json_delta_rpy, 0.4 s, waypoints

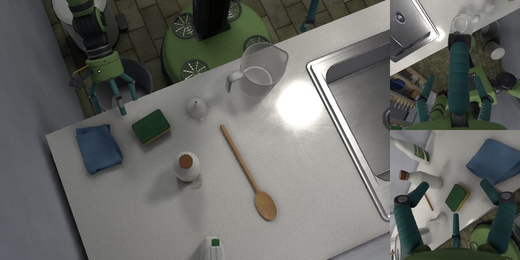R 377 -497 1029, 82 -8 -57, -27 -93 -27, 102. L 409 -62 1323, 0 0 -100, 0 -100 0, 102. Camera 711 -426 2055, -20 8 -98, 39 92 0

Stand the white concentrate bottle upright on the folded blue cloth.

{"right": {"position": {"x": 107.7, "y": 67.3, "z": 71.8}, "rotation": {"roll": -11.5, "pitch": 23.8, "yaw": 13.3}}, "left": {"position": {"x": -0.2, "y": 0.4, "z": 0.1}, "rotation": {"roll": -0.1, "pitch": 0.1, "yaw": 0.0}}}
